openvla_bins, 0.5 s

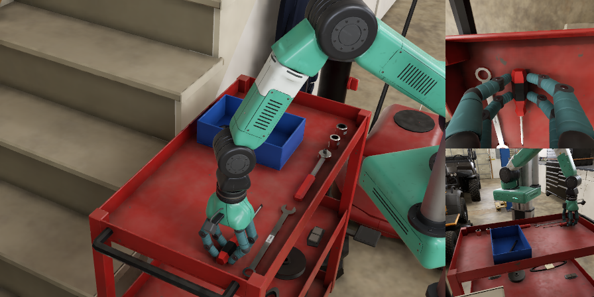R 10 211 1288, -4 81 58, -88 -31 37, 23, tips 18 -20 146, 18 19 146, -18 20 146, -18 -19 146. Camera 1713, 4 -81 -58

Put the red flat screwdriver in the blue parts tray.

128 122 125 128 128 128 15 128 130 127 128 125 127 128 124 127 128 131 127
